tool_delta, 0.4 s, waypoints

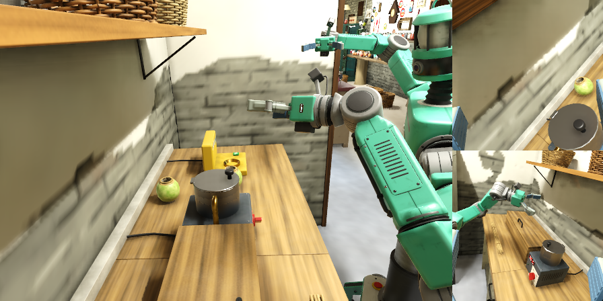R 352 72 1131, -40 7 -91, -92 1 40, 116. L 73 173 660, -84 7 54, 53 38 76, 116. Base. Camera 1476, -2 38 93, 100 6 0

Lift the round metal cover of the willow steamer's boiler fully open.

R500500499500500500500 L501501500500500500500 B515539435
